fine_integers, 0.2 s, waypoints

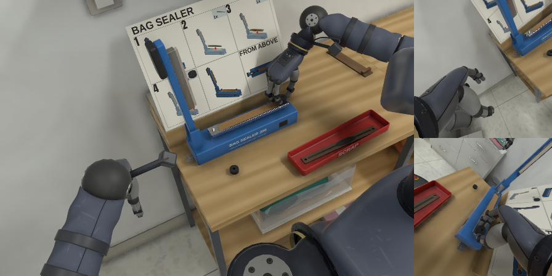R 581 -128 90, 0 0 -100, -12 99 0, 19, tips 16 31 124, 24 64 125, 6 65 125, -10 40 61, -21 39 56. L 398 357 184, 0 0 -100, -100 0 0, 70, tips 15 -5 124, 24 -89 125, 7 -89 125, -10 -40 66, -21 -39 60. Base. Camera -74 310 810, 64 -19 -74, -41 -90 -12
58119,-12820,8974,1925,-31353,-61,1910,1553,3051,12408,2352,6426,12473,633,6495,12462,-970,3994,6123,-2066,3940,5551,39811,35691,18364,22198,-22220,-25,6952,1466,-462,12389,2377,-8894,12515,662,-8934,12499,-967,-4018,6614,-2146,-3876,5974,0,0,0

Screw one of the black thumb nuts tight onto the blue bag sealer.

58134,-12839,8968,-6115,-30804,-21,465,1608,4029,12141,2304,6075,12383,626,6060,12357,-967,4042,5799,-2072,3941,5328,39827,35596,18391,22223,-22201,-13,6966,1458,-453,12387,2371,-8833,12512,657,-8879,12501,-973,-3995,6568,-2105,-3887,5916,-4,8,-1
